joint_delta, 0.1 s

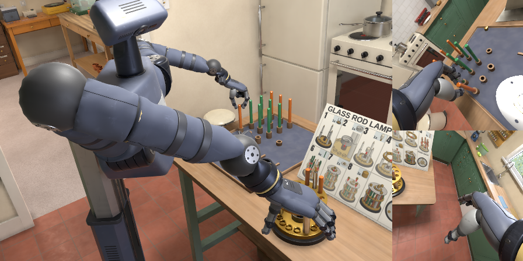R joints 7 135 -21 133 89 -23 47, 413 -372 340, 0 0 -100, 100 0 0, 96, tips 15 -12 123, 21 106 124, 4 106 125, -13 107 122, -28 104 102. L joints 92 110 -115 104 -103 31 -171, 364 586 151, 0 1 -100, -99 -16 0, 15, tips 15 -31 125, 24 -62 126, 7 -60 126, -10 -40 66, -21 -39 59. Torso joints 775. Base. Camera 287 -917 892, -8 87 -49, 99 3 -11

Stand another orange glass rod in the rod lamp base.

L500500500500500500500490t500494500i500506500m500506500r500500500l500500500 B500500500
